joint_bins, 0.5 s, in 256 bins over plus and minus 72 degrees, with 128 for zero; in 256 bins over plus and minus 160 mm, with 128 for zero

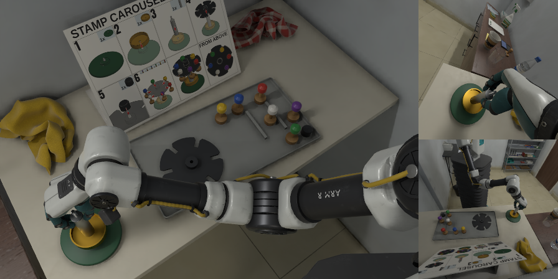R joints 22 14 95 24 -81 -13, 545 -284 124, 0 0 -100, 96 28 0, 18, tips 16 31 124, 24 62 125, 6 65 125, -10 41 58, -21 40 52. Torso joints 429. Base. Camera 294 -8 885, -3 -52 -85, -100 2 2

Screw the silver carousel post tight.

134 100 109 43 122 221 8 128 128 128 128 128 128 128 128 128 127 129 127 128 129 127 128 128 128 128
